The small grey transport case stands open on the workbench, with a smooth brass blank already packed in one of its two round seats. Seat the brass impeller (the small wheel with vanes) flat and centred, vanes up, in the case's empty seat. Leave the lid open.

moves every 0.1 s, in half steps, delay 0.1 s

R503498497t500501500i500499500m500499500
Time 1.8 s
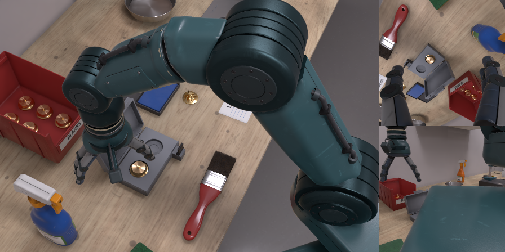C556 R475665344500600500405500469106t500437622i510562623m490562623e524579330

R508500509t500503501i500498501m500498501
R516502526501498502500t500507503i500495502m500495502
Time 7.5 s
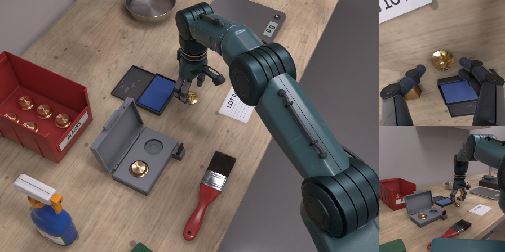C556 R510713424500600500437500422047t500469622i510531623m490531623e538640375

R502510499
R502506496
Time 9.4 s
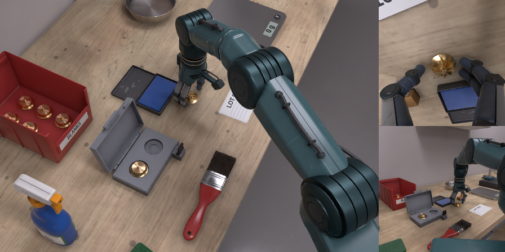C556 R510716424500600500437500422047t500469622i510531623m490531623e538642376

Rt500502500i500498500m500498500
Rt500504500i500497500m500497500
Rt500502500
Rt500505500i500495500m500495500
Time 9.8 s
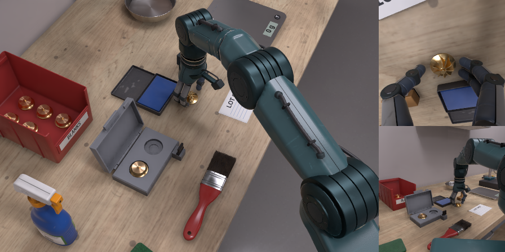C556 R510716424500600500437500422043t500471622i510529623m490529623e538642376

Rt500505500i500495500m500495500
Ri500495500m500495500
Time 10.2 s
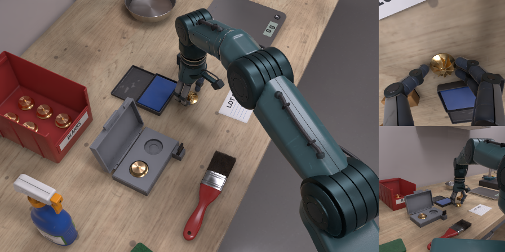C556 R510716424500600500437500422033t500476622i510524623m490524623e538642376

Rt500505500i500495500m500495500
Rt500505500i500495500m500495500
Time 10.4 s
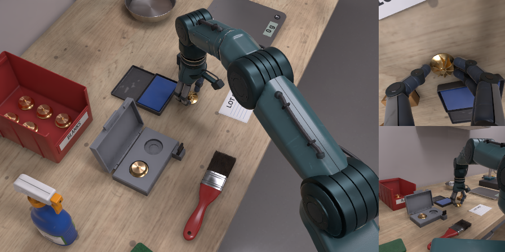C556 R510716424500600500437500422027t500479622i510521623m490521623e538642376

Rt500505500i500495500m500495500
Rt500499500i500495500m500500499
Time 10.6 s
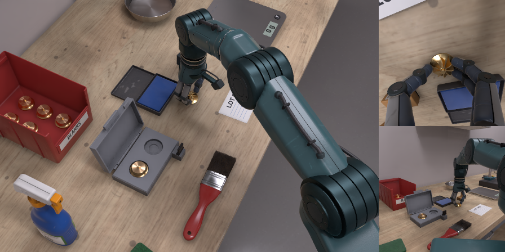C556 R510715424500600500437500422025t500479623i510518624m490520623e538642376

Rt500503499i500498499m500498499
Rt500507497i500495498m500494498
Rt500512496i500493497m500492498
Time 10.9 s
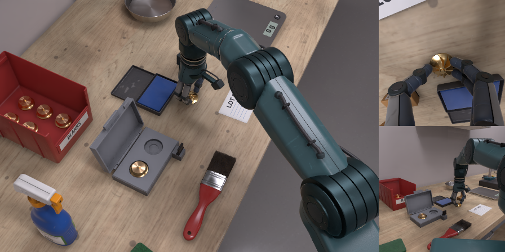C556 R510716424500600500437500422024t500481622i510518623m490519623e538642376

Rt500509497i500494498m500493498
hold
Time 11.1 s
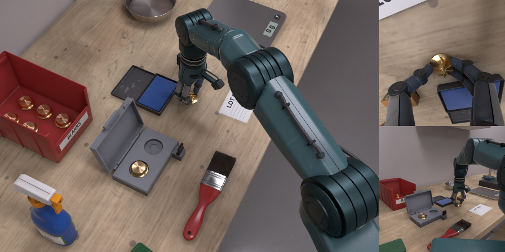C556 R510715424500600500437500422023t500481622i510518623m490519623e538642376

hold
R502494499
R502488499
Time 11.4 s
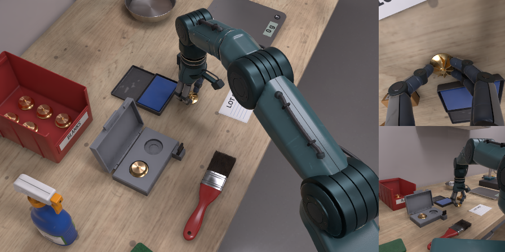C556 R510715424500600500437500422023t500481622i510518623m490519623e538642376

R503480497t500509497i500494498m500493498
R503472495
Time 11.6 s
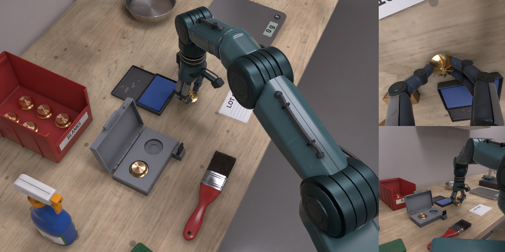C556 R510713424500600500437500422023t500481622i510518623m490519623e538641375

R501464492
R497462484500498500500t500510497i500493498m500491498
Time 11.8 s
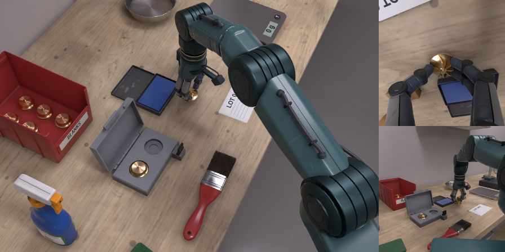C556 R509709423500600501438500422023t500481622i510518623m490519623e538638375

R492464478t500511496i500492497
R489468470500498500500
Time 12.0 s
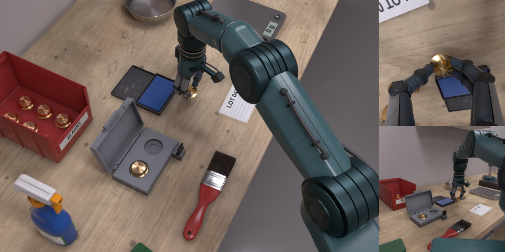C556 R508705421500600501438501421022t500482622i510517623m490519623e538634373

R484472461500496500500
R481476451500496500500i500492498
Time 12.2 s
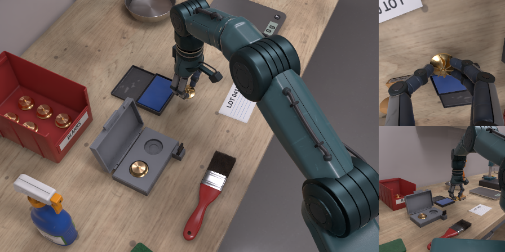C556 R506702416500600501440501420022t500482622i510517623m490519623e537629371

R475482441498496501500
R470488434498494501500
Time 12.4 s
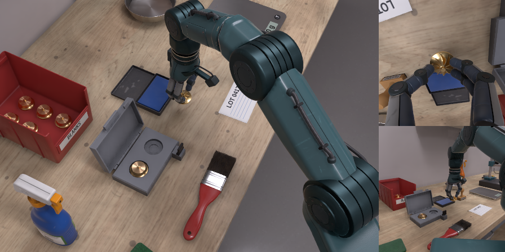C556 R502701409500600501441500419007t500490619i510511621m490512621e537624367

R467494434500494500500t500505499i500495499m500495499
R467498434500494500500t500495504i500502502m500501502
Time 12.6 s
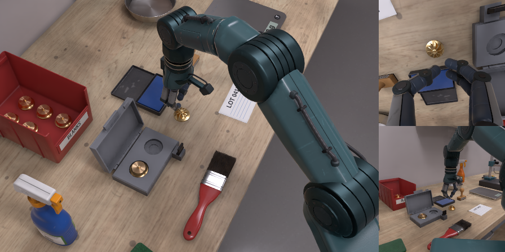C556 R499700404500600501442501418004t500492618i510510621m490511621e535621363

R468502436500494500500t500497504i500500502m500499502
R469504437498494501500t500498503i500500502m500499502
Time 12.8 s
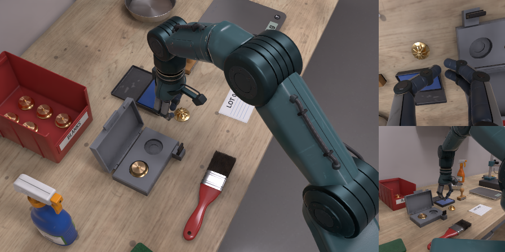C556 R495701395500600501445501417008t500489621i510511623m490511623e533618360

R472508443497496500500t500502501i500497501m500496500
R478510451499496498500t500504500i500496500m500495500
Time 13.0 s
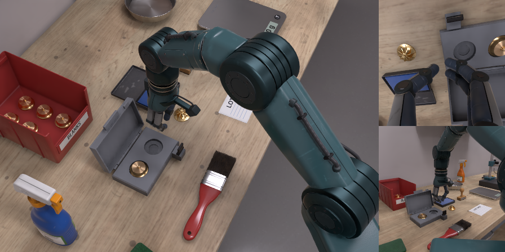C556 R492702390500600500446500416006t500490622i510510623m490510623e531617357

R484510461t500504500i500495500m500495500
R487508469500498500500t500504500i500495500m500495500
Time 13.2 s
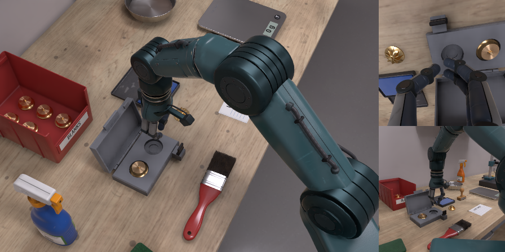C556 R490703386501600501447501415001t500492622i510507623m490507623e529617355

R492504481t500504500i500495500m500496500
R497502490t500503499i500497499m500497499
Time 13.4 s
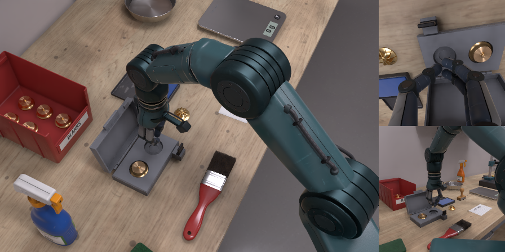C556 R489704384501600501447501415000t500494622i510505623m490504623e528617354

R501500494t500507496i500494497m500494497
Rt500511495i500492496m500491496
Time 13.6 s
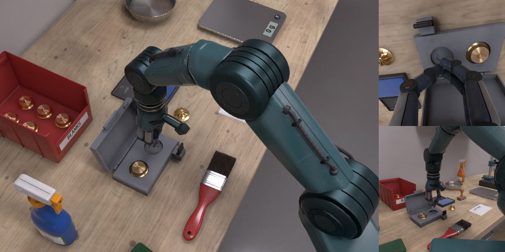C556 R489704383501600500447501415000t500496621i510503622m490503622e528617354

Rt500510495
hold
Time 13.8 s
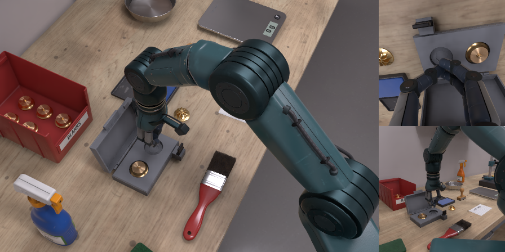C556 R489704383500600500447501415000t500498621i510502622m490502622e528617353

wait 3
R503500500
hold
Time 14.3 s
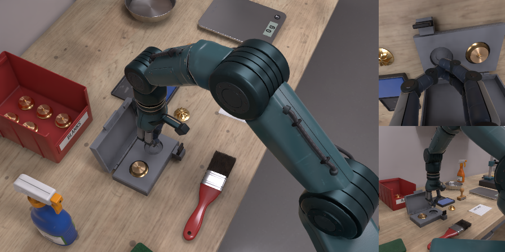C556 R489704384501600500447501415000t500498621i510502622m490502622e528617354

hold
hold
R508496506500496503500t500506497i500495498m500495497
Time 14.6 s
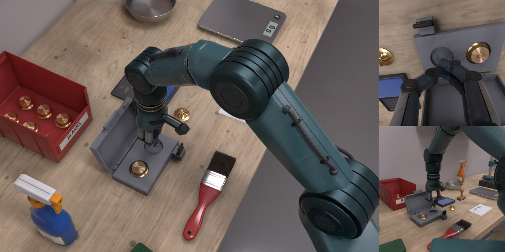C556 R489704384500600500447500415000t500498621i510502622m490502622e528617354

R514494517498492501500t500501499i500499499m500499499
R521494529498490501500t500488501i500512501m500512501
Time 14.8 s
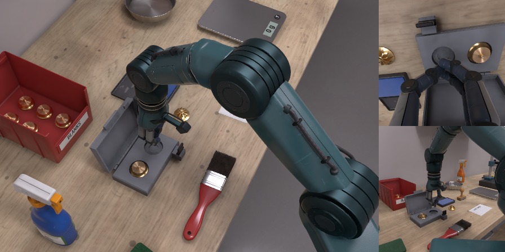C556 R490704386500600500450500414000t500497621i510502622m490502622e529617355

R527496540498488501500t500493502i500506501m500507501
R535498549500484500500t500487501i500513501m500513501
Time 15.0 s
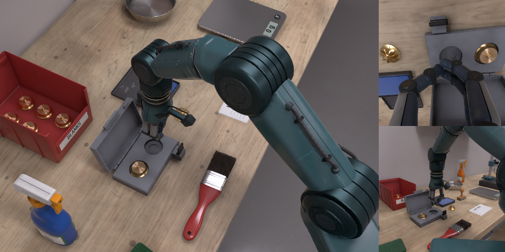C556 R492703390499600499454499411003t500491621i510508623m490508623e531618357

R539500554500482500500t500483501i500517501m500517501
R538504556498482501500t500479500i500521500m500521500
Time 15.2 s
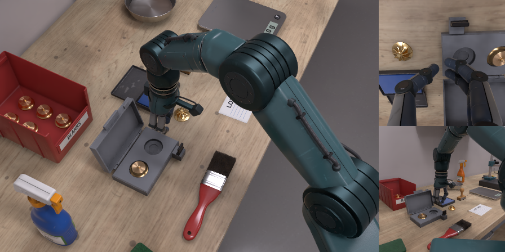C556 R497704398499600499461499408023t500480622i510518623m490518624e533620361

R537508555498482501500
R531512547498484501500
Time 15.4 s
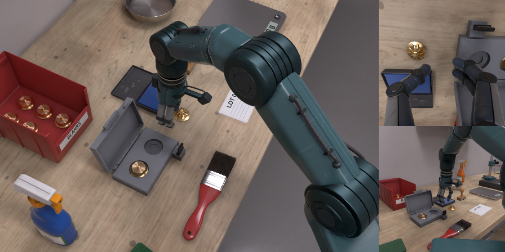C556 R500705403499600498466498406041t500471622i510527623m490527624e535623364

R526514538498486501500t500497500
R520518528500490500500
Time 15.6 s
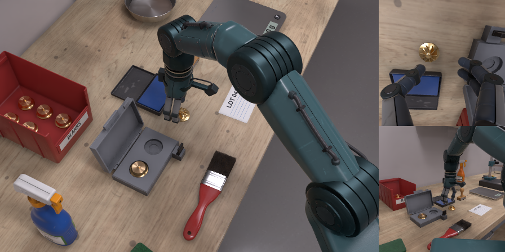C556 R503706407499600497472497404047t500468622i510530623m490530623e536626367

R512520518500494500500
R508522509
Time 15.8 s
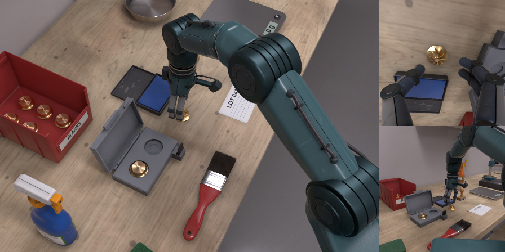C556 R504709410499600496474496403048t500468622i510531623m490531623e536629369

R504522502501498502500
R503520500
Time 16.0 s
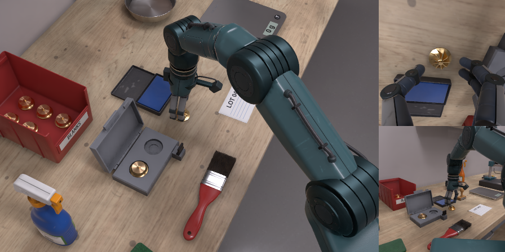C556 R504712410499600497475496403048t500468622i510531623m490531623e536630370

R503516500
R502512499
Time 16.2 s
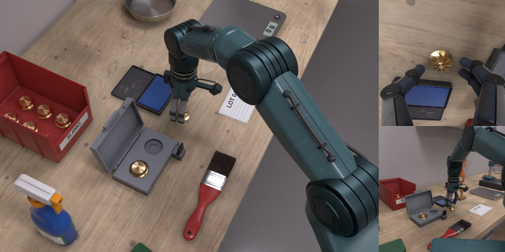C556 R504714410499600497475497403048t500468622i510531623m490531623e536632370

R502508499
R502504499
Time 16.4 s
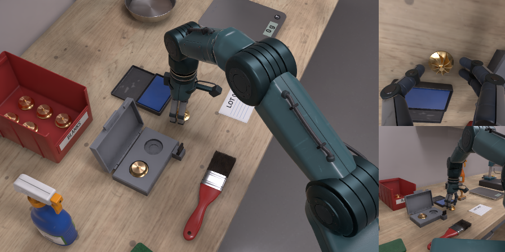C556 R504715410499600497475497403048t500468622i510531623m490531623e536632370

hold
hold
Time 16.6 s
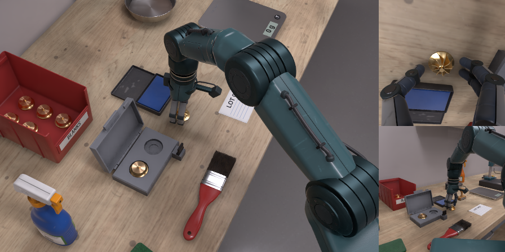C556 R504715410499600497475497403048t500468622i510531623m490531623e536632370

R503500500
R503502500t500504500i500497500m500497500
R503502500
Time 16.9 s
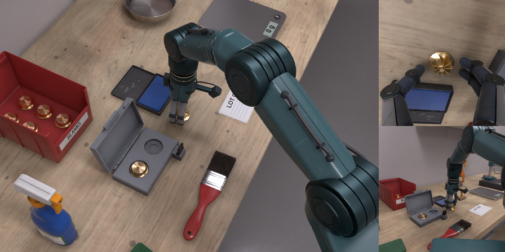C556 R504715411499600497475497403048t500468622i510531623m490531623e536633371

Rt500505500i500495500m500495500
Rt500505500i500495500m500495500
